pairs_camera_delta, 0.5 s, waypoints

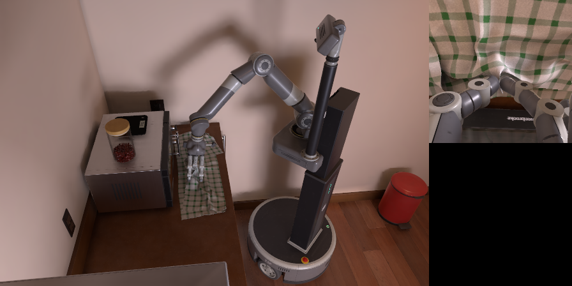R -112 117 1712, -14 79 59, 14 61 -78, 0, tips 0 -14 177, 30 106 172, 0 9 179, -30 100 174. Camera 2166, -1 -77 -64

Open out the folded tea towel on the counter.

position x=+56 y=-17 z=-6 rotation rx=+0.3 ry=-0.8 rz=+1.0 grip=+1 thumb thumb_x=+0 thumb_y=+8 thumb_z=-3 index index_x=+0 index_y=+6 index_z=-4 middle middle_x=+0 middle_y=-12 middle_z=-5 ring ring_x=+0 ring_y=+0 ring_z=+0
